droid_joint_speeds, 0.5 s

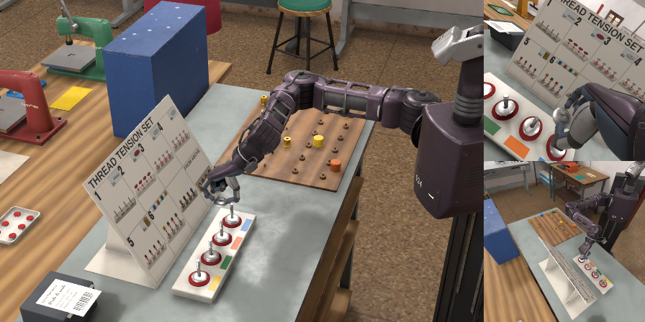R joints 90 44 -88 104 53 -82 96, 576 -156 110, 10 18 -98, 86 -51 -1, 19, tips 13 17 91, 14 60 92, 6 38 53, -8 36 47, -18 35 42. Torso joints 604. Base. Camera 834 1130 1127, -19 -80 -57, -97 25 -2

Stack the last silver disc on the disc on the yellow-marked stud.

[-0.02, -0.74, 0.05, -0.80, -0.03, 0.11, -0.21, 0.94, 0.000, 0.000, 0.000, 0.000, 0.000, 0.000, 0.000, 0.000, 0.000, 0.000, 0.000, 0.000, 0.000, 0.000, 0.000, 0.000, 0.000, 0.000, 0.000]
